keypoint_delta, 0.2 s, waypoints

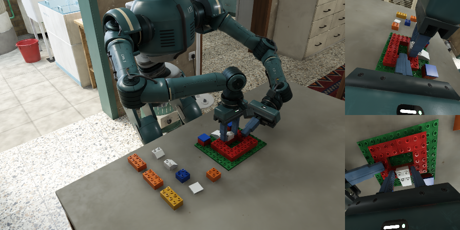R 167 584 736, 0 100 -1, -79 0 -62, 44. L 225 586 745, -71 41 -57, -62 1 78, 0. Base. Camera 626, -2 56 83, 100 4 0

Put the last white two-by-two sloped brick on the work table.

R500500499493500497504500505 L500507500501503501501504502
